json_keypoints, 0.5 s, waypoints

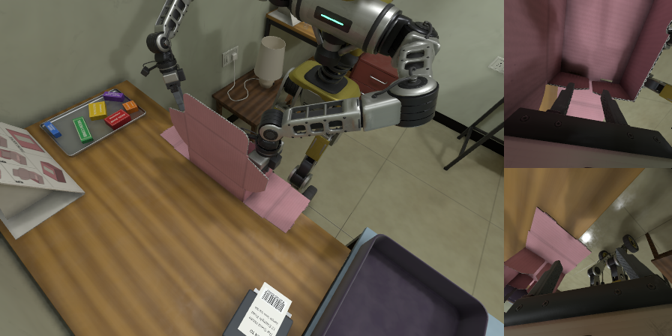R 420 -348 838, 4 41 -91, -57 -74 -35, 100. L 482 83 866, 1 0 -100, -100 -1 -1, 50. Base. Camera 869 283 1500, -50 -30 -82, -64 76 11
{"right": {"points": [415.6, -396.6, 947.6, 454.5, -303.3, 859.4, 386.1, -392.3, 816.9]}, "left": {"points": [480.9, 83.3, 985.5, 447.2, 83.0, 865.1, 517.4, 83.6, 865.9]}, "base": [0.0, 0.0, 0.000]}

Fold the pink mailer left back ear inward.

{"right": {"points": [408.4, -447.3, 905.6, 433.3, -342.1, 826.2, 385.0, -438.6, 773.8]}, "left": {"points": [480.7, 84.0, 975.6, 446.9, 84.0, 855.6, 514.1, 84.6, 855.5]}, "base": [0.1, 0.0, 0.000]}
